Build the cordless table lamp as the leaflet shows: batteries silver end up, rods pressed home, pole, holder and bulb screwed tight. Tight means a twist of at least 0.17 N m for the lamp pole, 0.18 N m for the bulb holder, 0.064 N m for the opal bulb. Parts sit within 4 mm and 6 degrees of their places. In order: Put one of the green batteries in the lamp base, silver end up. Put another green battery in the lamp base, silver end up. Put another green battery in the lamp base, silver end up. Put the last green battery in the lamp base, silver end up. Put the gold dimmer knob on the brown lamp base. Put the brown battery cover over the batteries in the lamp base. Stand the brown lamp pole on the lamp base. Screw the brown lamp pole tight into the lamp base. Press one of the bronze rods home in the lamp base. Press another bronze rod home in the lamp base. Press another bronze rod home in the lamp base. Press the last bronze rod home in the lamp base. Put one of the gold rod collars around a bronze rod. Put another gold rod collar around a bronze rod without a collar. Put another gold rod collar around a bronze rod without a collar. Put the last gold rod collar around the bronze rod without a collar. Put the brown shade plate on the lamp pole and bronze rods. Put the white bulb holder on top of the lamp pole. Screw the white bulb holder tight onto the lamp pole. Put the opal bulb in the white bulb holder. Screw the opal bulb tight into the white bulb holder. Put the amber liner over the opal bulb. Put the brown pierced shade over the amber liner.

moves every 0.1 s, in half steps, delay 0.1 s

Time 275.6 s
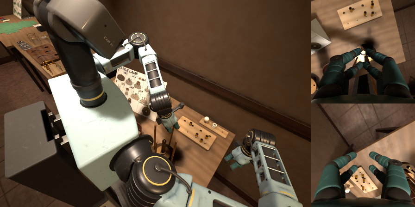C547 R595667314500600501406500466028t518478631i519522631m481522631r481478631e562597246 L522648351526595515548501412004t518510631i519490631m481494630r481504630e483575410

L500510500i499519490
L500510500i498519490
L500512500i498519490
L498512501i498519490
L496512501i498519490
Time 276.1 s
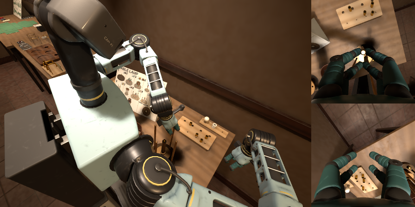C547 R595667314500600501406500466028t518478631i519522631m481522631r481478631e562597246 L523650350526595515548501412004t519510631i519490631m481494630r481504630e483576409

L498498501i498519490
Li498519490
Li498519490
Li498519490
L496500499i498519490
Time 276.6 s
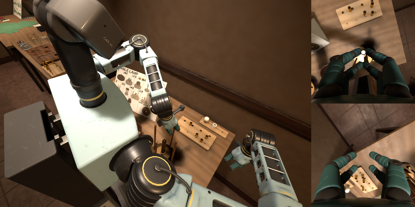C547 R595667314499600501406500466028t518478631i519522631m481522631r481478631e562597246 L523650351526595515548501412004t519510630i519490630m481494630r481504630e483576409

Li498519490
Li498519490
L498498500i498519490
L498494500i498519490
L498492500i498519490
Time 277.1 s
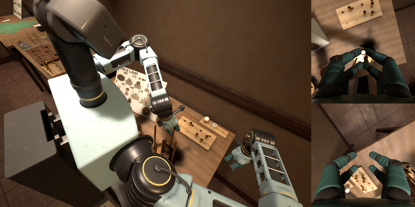C547 R595667314500600501406500466028t518478631i519522631m481522631r481478631e562597246 L523650350526595515548501412004t519510630i519490630m481494630r481504630e483576409

Li498519490
Li498519490
Li498519490
Li498519490
Li498519490
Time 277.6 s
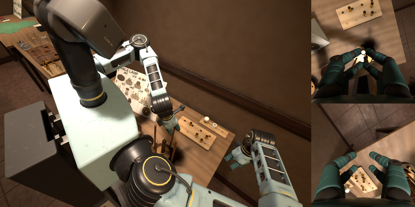C547 R595667314500600501406500466028t518478631i519522631m481522631r481478631e562597246 L523650350526595515548501412004t519510630i519490630m481494630r481504630e483576409

Li498519490
Li498519490
Li498519490
Li498519490
Li498519490
